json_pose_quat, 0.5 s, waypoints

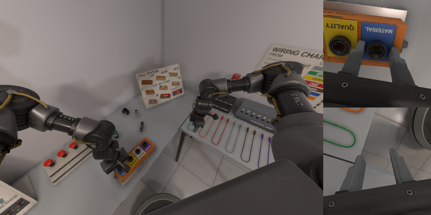R 451 -338 872, 1 0 -100, -94 34 0, 40. L 367 125 827, 0 0 -100, -44 90 0, 40. Base. Camera 128 -24 1454, 67 -21 -71, -29 -96 0
{"right": {"position": [0.451, -0.338, 0.872], "rotation": [0.003, -0.575, 0.818, -0.001], "gripper": 0.040}, "left": {"position": [0.367, 0.125, 0.827], "rotation": [0.001, 0.225, -0.974, 0.002], "gripper": 0.040}, "base": [0.000, 0.000, 0.000]}

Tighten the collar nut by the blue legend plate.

{"left": {"position": [0.366, 0.125, 0.828], "rotation": [0.000, 0.554, -0.833, 0.002]}}
